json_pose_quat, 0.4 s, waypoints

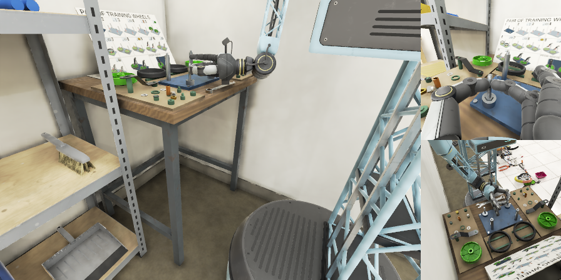R 600 -94 875, 90 43 -7, 43 -90 0, 1, tips 0 -15 158, 30 100 174, 0 10 160, -30 106 172. Base. Camera 146 586 1012, 40 -78 -49, -88 -48 3
{"arm": {"position": [0.600, -0.094, 0.875], "rotation": [0.149, -0.713, -0.161, -0.667], "gripper": 0.001, "thumb": [0.000, -0.015, 0.158], "index": [0.030, 0.100, 0.174], "middle": [0.000, 0.010, 0.160], "ring": [-0.030, 0.106, 0.172]}, "base": [0.000, 0.000, 0.000]}

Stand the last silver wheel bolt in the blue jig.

{"arm": {"position": [0.600, -0.094, 0.873], "gripper": 0.000, "thumb": [0.000, -0.013, 0.157], "middle": [0.000, 0.005, 0.158], "ring": [-0.030, 0.110, 0.169]}}
